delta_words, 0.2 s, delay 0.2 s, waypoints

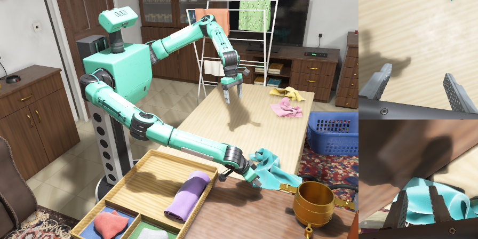R 272 861 913, 54 81 22, -37 0 93, 32. L 240 666 1323, 11 98 -13, -80 1 -60, 80. Base. Camera 1668, -3 51 86, 100 7 0

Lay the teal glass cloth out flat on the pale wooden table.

R up 1 tipaway 0 L away 1 tipleft 1 B500500500
